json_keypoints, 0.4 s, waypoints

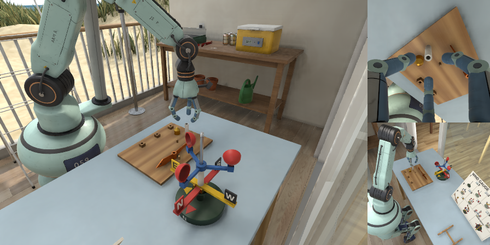R 328 302 862, 0 0 -100, 41 -91 0, 50, tips 0 -33 146, 28 17 146, -29 16 147. Base. Camera 758 -238 1240, -55 66 -51, 78 63 -2
{"arm": {"points": [327.9, 302.2, 982.1, 313.5, 334.0, 862.1, 342.0, 270.4, 862.0], "thumb": [0.0, -32.8, 146.5], "index": [28.2, 16.6, 146.4], "middle": [-28.6, 16.2, 146.5]}, "base": [0.0, 0.0, 0.000]}

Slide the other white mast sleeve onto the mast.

{"arm": {"points": [326.0, 302.6, 941.4, 311.6, 334.3, 821.3, 340.1, 270.6, 821.4], "thumb": [0.0, -33.4, 146.4], "index": [28.5, 16.7, 146.5], "middle": [-29.2, 17.0, 146.7]}, "base": [0.0, 0.2, 0.000]}
